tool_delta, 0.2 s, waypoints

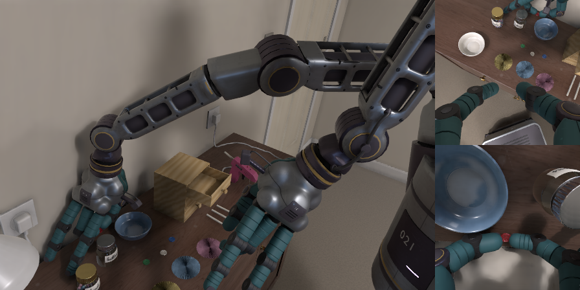R -280 789 765, -15 99 0, -40 -6 -91, 10, tips 0 -24 208, 37 149 219, 0 15 211, -37 148 219. L 85 553 561, -54 83 11, 13 -4 99, 32, tips 0 31 232, 37 -162 209, 0 -29 235, -37 -162 209. Camera 799, 5 51 86, 99 -10 0

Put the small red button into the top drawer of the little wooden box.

R499501487500500500490t500502499i500496502m500496498r500489507 L500500500499500500499t500500500i500497497m500500500r500497497
